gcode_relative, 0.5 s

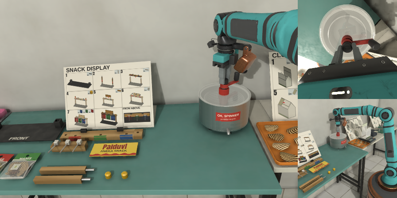R 736 -141 202, 0 0 -100, 43 -90 0, 29. Camera -40 381 641, 85 -21 -48, -30 -95 -11

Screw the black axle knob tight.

G91 G1 X0.0 Y0.0 Z0.0 A0.0 B0.0 C0.0 S60.0
